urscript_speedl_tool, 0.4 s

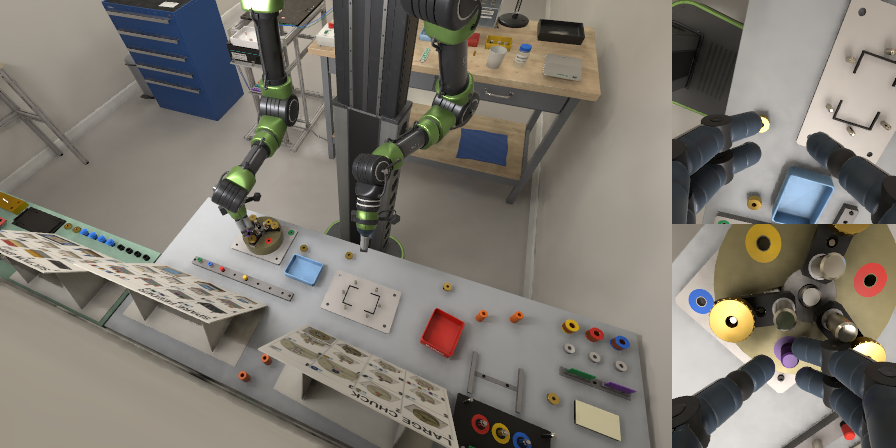R -343 871 616, 3 100 -2, 51 -3 -86, 12, tips 0 -15 145, 12 14 147, -12 15 147. L 53 795 501, 1 100 1, -18 1 -98, 30, tips 0 24 145, 12 -23 146, -12 -22 147. Base. Camera 1808, -4 81 58, 100 4 0

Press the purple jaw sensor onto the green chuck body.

speedl(in_tool([-0.001, 0.001, -0.003, 0.00, 0.00, -0.02]), a=5) # right
rq_move(230) # right
set_thumb([0.000, 0.000, 0.000]) # right
set_index([0.000, 0.000, 0.000]) # right
set_middle([0.000, -0.003, 0.000]) # right
speedl(in_tool([0.000, 0.000, 0.000, 0.00, 0.00, 0.00]), a=5) # left
rq_move(194) # left
set_thumb([0.000, 0.000, 0.000]) # left
set_index([0.000, 0.000, 0.000]) # left
set_middle([0.000, 0.000, 0.000]) # left
set_base([0.000, 0.000, 0.000])
